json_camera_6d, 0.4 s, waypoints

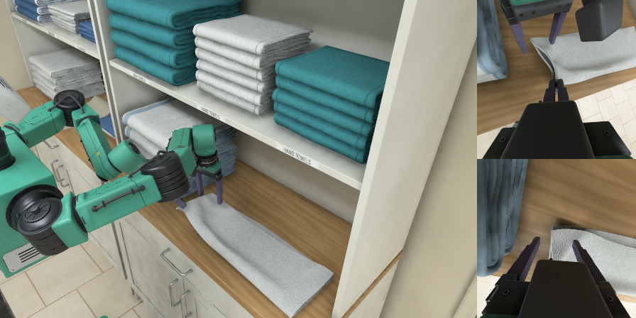R -92 122 1214, 3 83 56, 83 29 -48, 67. L -174 135 1122, 58 63 51, 51 21 -84, 5. Camera 810, 0 -84 -55
{"right": {"position": [-0.092, 0.122, 1.214], "rotation": [0.561, -0.479, 0.675, 0.827, 0.290, -0.481], "gripper": 0.067}, "left": {"position": [-0.174, 0.135, 1.122], "rotation": [0.636, -0.745, 0.203, 0.509, 0.206, -0.836], "gripper": 0.005}}

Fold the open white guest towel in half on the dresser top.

{"right": {"position": [-0.092, 0.143, 1.228], "rotation": [0.560, -0.478, 0.676, 0.828, 0.290, -0.480], "gripper": 0.067}, "left": {"position": [-0.173, 0.136, 1.122], "rotation": [0.635, -0.745, 0.203, 0.508, 0.206, -0.836], "gripper": 0.006}}
